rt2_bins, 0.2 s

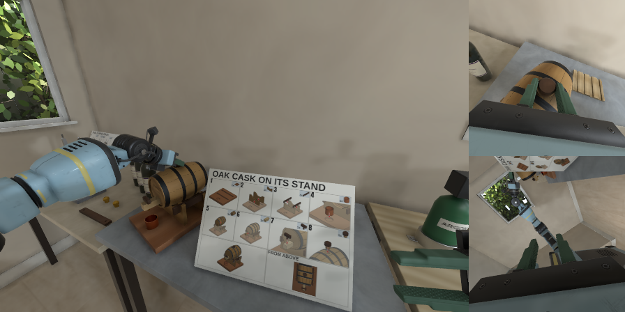R 369 -232 265, 20 97 -16, -37 -7 -93, 37. L 824 228 241, 79 -28 -55, -30 -95 5, 35. Base. Camera 213 0 494, 94 0 -34, 0 -100 0

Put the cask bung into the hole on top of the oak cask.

0 128 128 128 128 128 128 170 128 128 128 128 129 128 135 128 128 128
